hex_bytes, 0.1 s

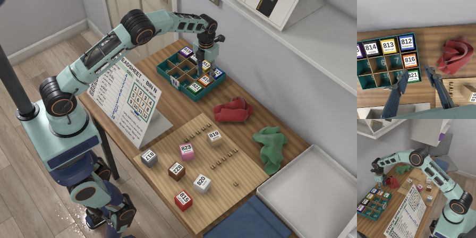R 69 1326 1237, 1 100 0, 76 -1 -65, 52. Base. Camera 2251, -3 80 60, 100 4 0

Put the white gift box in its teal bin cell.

71888E7FF8007FC71E9EB800800800
